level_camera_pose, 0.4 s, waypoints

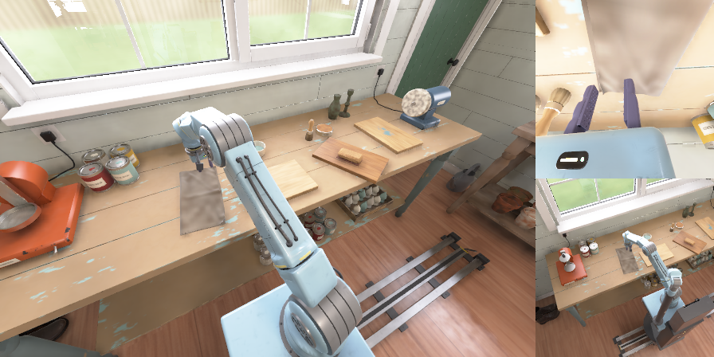R -278 556 624, -1 100 1, -82 -1 -58, 39. Base. Camera 1526, 0 70 71, 100 0 0
R430639406499600501418499442039 B500500500

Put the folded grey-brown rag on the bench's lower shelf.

R431638395500600499402500482039
